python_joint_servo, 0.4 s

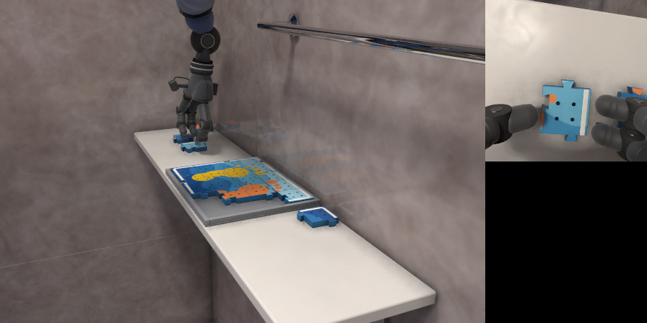R joints 103 5 -112 86 -69 23 77, 749 143 34, -15 5 -99, -6 100 6, 53, tips 0 -38 162, 15 37 163, -15 36 164. Torso joints 580. Base. Camera 392 -1073 403, 36 87 -33, 92 -38 0
arm.servo_j([1.801, 0.087, -1.957, 1.494, -1.200, 0.404, 1.351])
arm.gripper.move(0.053)
arm.move_thumb(0.000, -0.038, 0.162)
arm.move_index(0.015, 0.037, 0.163)
arm.move_middle(-0.015, 0.036, 0.164)
torso.move(0.580)
base.move(0.000, 0.000, 0.000)

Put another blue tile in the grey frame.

arm.servo_j([1.782, 0.084, -1.962, 1.478, -1.193, 0.393, 1.353])
arm.move_thumb(0.000, -0.039, 0.162)
arm.move_middle(-0.015, 0.037, 0.164)
